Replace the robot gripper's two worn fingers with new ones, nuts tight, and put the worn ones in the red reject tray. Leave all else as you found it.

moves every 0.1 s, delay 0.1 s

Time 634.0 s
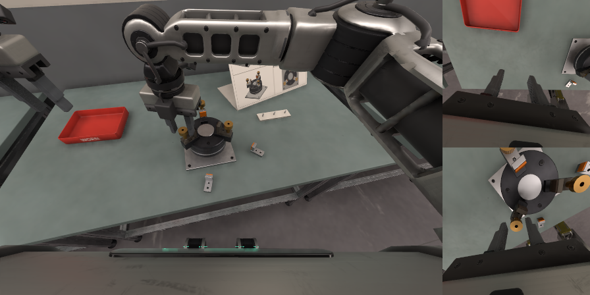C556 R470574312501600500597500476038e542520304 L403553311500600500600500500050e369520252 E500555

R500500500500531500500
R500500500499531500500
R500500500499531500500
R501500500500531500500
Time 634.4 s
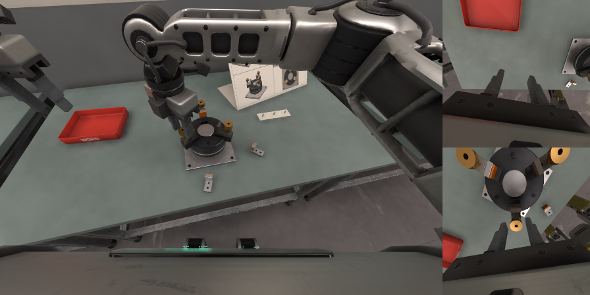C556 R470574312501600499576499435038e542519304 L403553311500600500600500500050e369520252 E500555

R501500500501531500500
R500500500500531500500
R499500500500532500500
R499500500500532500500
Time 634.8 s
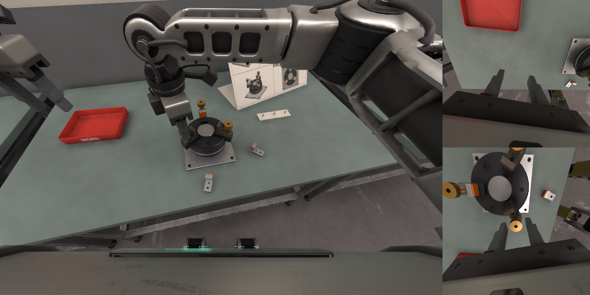C556 R471574312500600499538499408038e542519304 L403553311500600500600500500050e369520252 E500555

R500500500500531500500
R500500500500531500500
R500500500500531500500
R500500500500531500500
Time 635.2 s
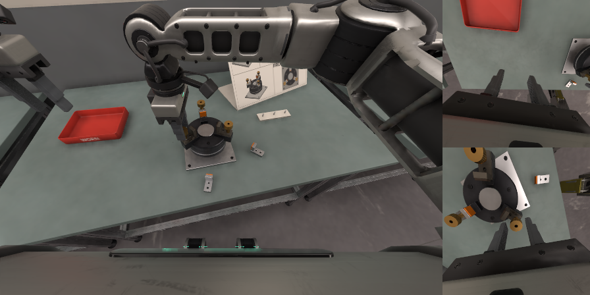C556 R470574312500600499492499400038e542519304 L403553311500600500600500500050e369520252 E500555

R501500500500531500500
R501500500500531500500
R500500500500525500500
R499500500500513500500
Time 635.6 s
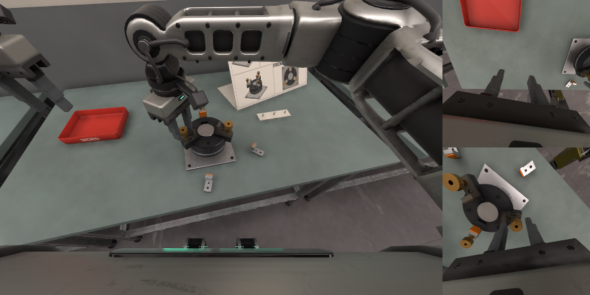C556 R471574312500600499449499414038e542518304 L403553311500600500600500500050e369520252 E500555

hold
hold
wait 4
R500500500500500500496
hold
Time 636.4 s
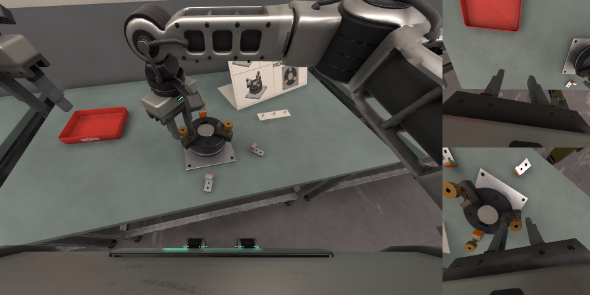C556 R470574312500600499444499417038e542518304 L403553311500600500600500500050e369520252 E500555

R500500500500500500496
hold
R500500500500500500496
hold
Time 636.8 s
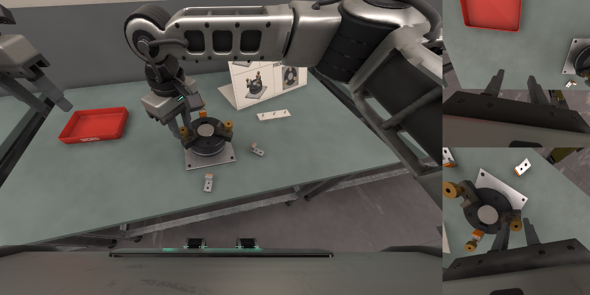C556 R470574312500600499444499417026e542518304 L403553311500600500600500500050e369520252 E500555

R500500500500500500496
hold
R500500500500500500496
hold
R500500500500500500496
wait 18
R500500500500492500500
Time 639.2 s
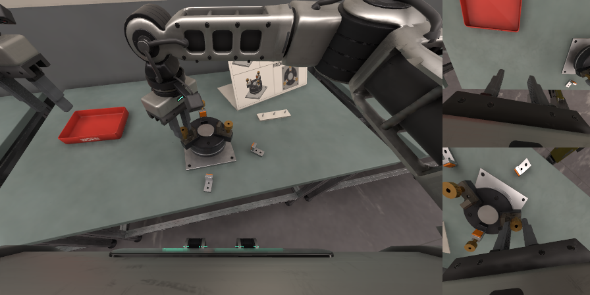C556 R470574312500600499444499417024e542518304 L403553311500600500600500500050e369520252 E500555

R500500500500477500500
R500500500500465500500
R500500500500460500500
R500500500500460500500
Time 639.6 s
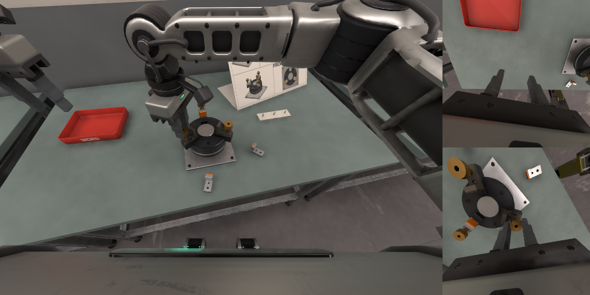C556 R470574312500600499478499402024e542518304 L403553311500600500600500500050e369520252 E500555

R500500500500460500500
R500500500500460500500
R500500500500460500500
R500500500500460500500
